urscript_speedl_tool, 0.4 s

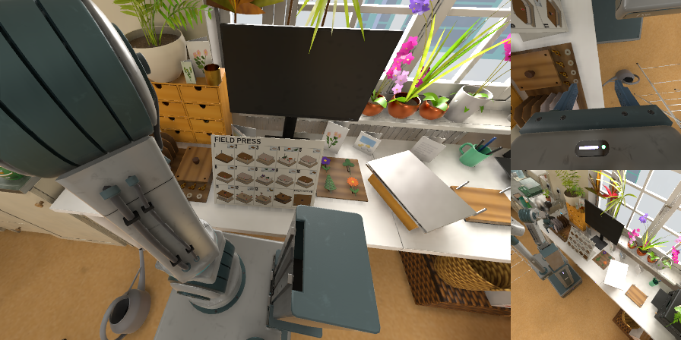R -309 520 331, 0 100 0, -17 0 -99, 70. Base. Head -80 53. Camera 773, 0 79 61, 100 0 0

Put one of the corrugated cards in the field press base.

speedl(in_tool([-0.171, -0.195, 0.036, -0.01, 0.00, -0.02]), a=5)
rq_move(200)
set_base([0.000, 0.000, 0.000])
set_head([0.00, 0.00])
